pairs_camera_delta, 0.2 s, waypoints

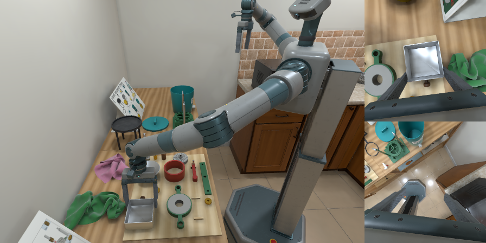R 394 -476 1302, 1 86 51, 63 -40 66, 128. L -173 357 851, 2 96 27, -100 4 -4, 109. Base. Camera 771, -1 -86 -51

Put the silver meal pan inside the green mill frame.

R: position x=+0 y=+0 z=+0 | L: position x=+0 y=+0 z=+0 rotation rx=+0.0 ry=+0.0 rz=-0.1 grip=-11 | base forward=+0 left=+0 turn_left=+0.0
